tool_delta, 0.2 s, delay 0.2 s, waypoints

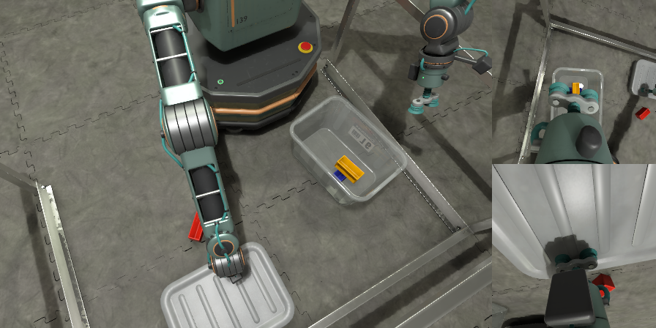R -32 925 82, 1 100 0, -88 1 -47, 0. L 427 570 411, 17 89 -42, -89 -5 -45, 40. Camera 965, 1 91 42, 100 -1 0

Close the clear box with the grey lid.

R477487464500500500500 L500500500500500500500
